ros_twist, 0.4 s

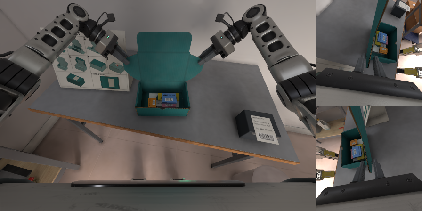R 569 -190 202, -4 67 -74, 100 -2 -7, 24. L 572 140 202, -7 -67 -74, -100 2 7, 24. Base. Head 0 56. Camera 111 0 520, 56 0 -83, 0 -100 0

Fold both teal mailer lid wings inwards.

right_twist: {linear: {x: 0.000, y: 0.001, z: 0.001}, angular: {x: 0.00, y: 0.00, z: 0.00}}
right_gripper: {position: 0.020}
left_twist: {linear: {x: 0.001, y: -0.002, z: -0.001}, angular: {x: 0.00, y: 0.00, z: 0.00}}
left_gripper: {position: 0.022}
cmd_vel: {linear: {x: 0.000, y: 0.000}, angular: {z: 0.000}}
head: {pan: 0.00, tilt: 0.00}
